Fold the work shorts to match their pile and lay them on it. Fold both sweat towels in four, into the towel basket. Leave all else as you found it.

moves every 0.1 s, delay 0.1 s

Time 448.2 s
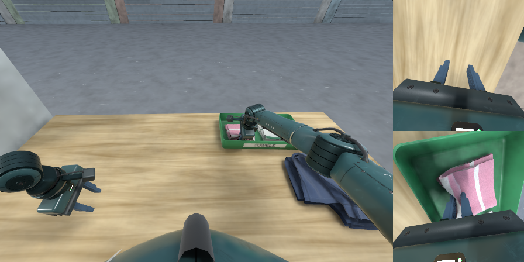C542 R557642393501594534502466594018e574568304 L421619301515597517499517402042e364543240 E500542

hold
R500501500500500500497
hold
hold
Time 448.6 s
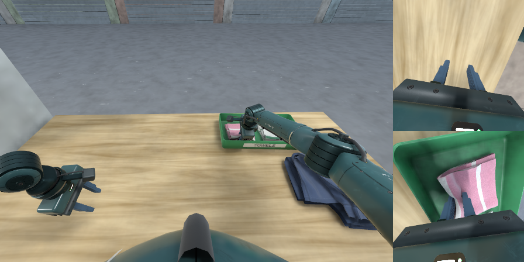C542 R557642393501594534502466594019e573568305 L421619301515597517499517402042e364543240 E500542

R500500500500500500507
hold
hold
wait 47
R500500501500500500506
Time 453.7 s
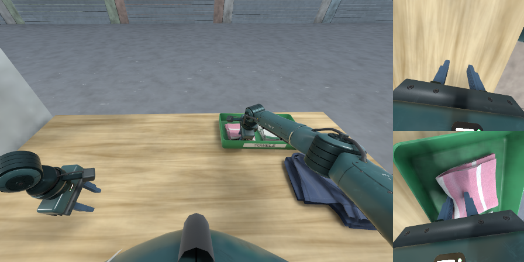C542 R557642393501594534502466594026e573568305 L421619301515597517499517402042e364543240 E500542

hold
R500499500
hold
hold
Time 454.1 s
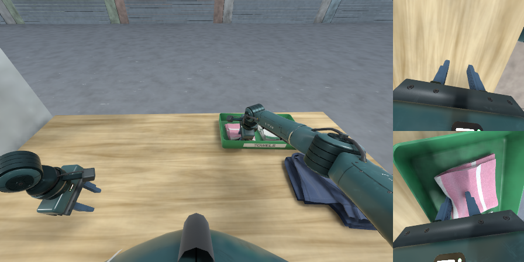C542 R557642393501594534502466594032e573568305 L421619301515597517499517402042e364543240 E500542

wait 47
R500496500500500500503
R500491499500500500506
R500484499
R501481498500500500504
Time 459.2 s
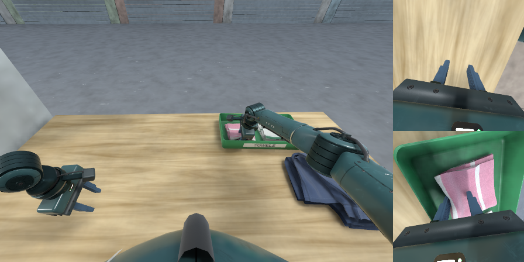C542 R557640393501594534502466594038e575567304 L421619301515597517499517402042e364543240 E500542

R500479497
R500479496500500500503
R500479496
R500480496500500500503
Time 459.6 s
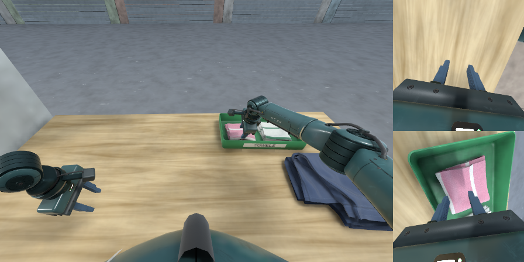C542 R557631392501594534502466594045e581564304 L421619301515597517499517402042e364543240 E500542

R500480496
R500480495
R500484496
R500488497
